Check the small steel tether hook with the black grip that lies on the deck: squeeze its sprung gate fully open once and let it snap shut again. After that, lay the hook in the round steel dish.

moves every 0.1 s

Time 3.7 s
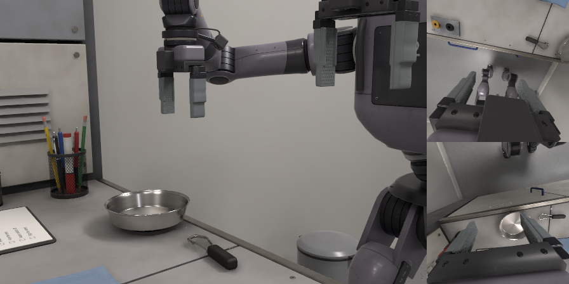C511 R485527471500600500562500421094e504503533 L547510387500600500438500578094e612472360

hold
hold
R501500499500501500500
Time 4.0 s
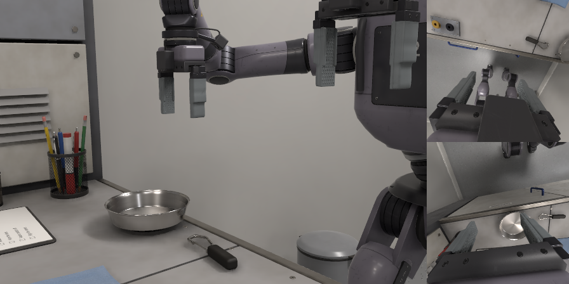C511 R485527471500600500562500421094e504503533 L547510387500600500438500578094e612472360

R502501496500502499500e499495498
R502502493500503498500e499494498
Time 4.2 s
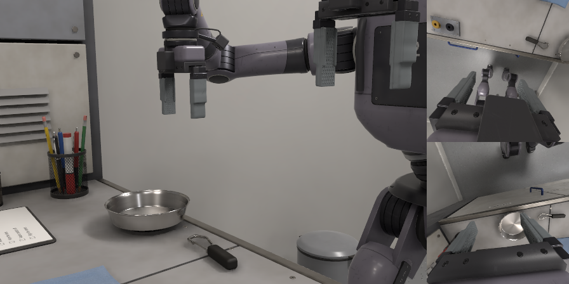C511 R486528469501600500560500420094e504502533 L547510387500600500438500578094e612472360

R502501491499505498500e499496497
R504501489499506498500e498496493
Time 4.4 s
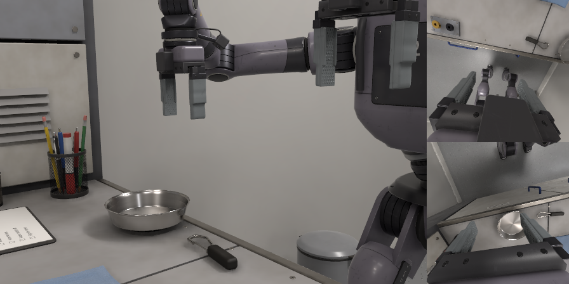C511 R486528467502600499557498418094e504501532 L547510387500600500438500578094e612472360

R504502488499507498500e498495493
R504503486499508497500e498494493
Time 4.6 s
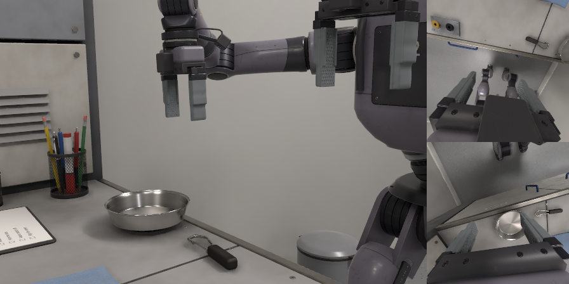C511 R487528465504600498552497415094e504500531 L547510387500600500438500578094e612472360

R503503484499509496500e498493492
R503503483499510496500e498492491
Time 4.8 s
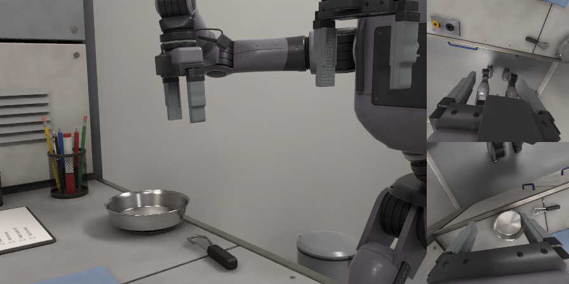C511 R488529461507600498546495411094e503498529 L547510387500600500438500578094e612472360

R503503483499511496500e498492491
R503504482498512496500e498494490
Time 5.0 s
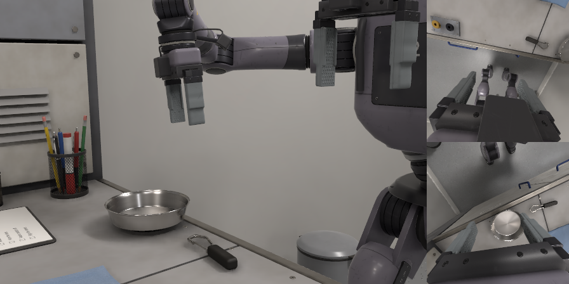C511 R489530457510599496537492408094e503496526 L547510387500600500438500578094e612472360

R504504480498513496500e498499487
R505503480498514495500
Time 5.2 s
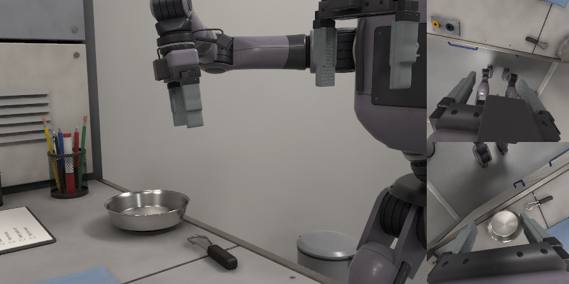C511 R490531453513599494527490404094e502496524 L547510387500600500438500578094e612472360

R506505480498514495500
R505507478498514495500
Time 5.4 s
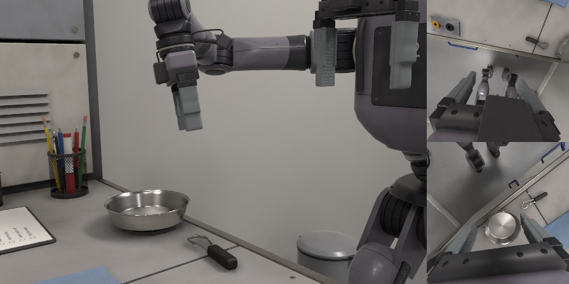C511 R491532448516598491516488402094e502497521 L547510387500600500438500578094e612472360

R505508477498515495500
R506509477498516494500
